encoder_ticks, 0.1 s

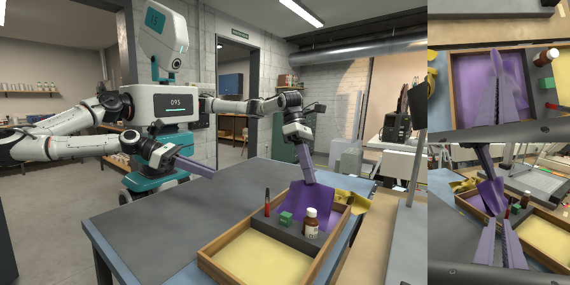R joints 37 70 -57 138 -165 33 56, 480 -124 152, 76 55 -34, 59 -81 0, 11. L joints 85 17 -76 59 74 -71 -136, 696 81 130, 41 -22 -89, 0 -97 24, 3. Torso joints 376. Base. Camera 892 -532 364, -68 70 -20, 72 70 -1
2465,2842,1402,3619,171,2427,2680,11,3017,2246,1182,2717,2890,1240,497,3,376,0,0,2048

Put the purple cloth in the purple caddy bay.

2465,2842,1402,3619,171,2427,2679,11,3005,2269,1192,2730,2900,1249,486,4,376,0,0,2048
